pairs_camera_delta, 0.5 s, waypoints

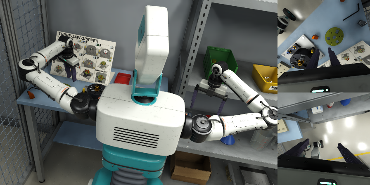R 349 95 1297, -12 81 58, 87 36 -32, 128. L -411 -92 1497, -6 70 72, -78 -48 40, 38. Base. Camera 969, 12 -81 -58

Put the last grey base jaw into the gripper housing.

R: position x=+0 y=+0 z=+0 | L: position x=-164 y=-29 z=+51 rotation rx=+14.6 ry=-22.7 rz=-22.0 | base forward=+0 left=+0 turn_left=+0.0
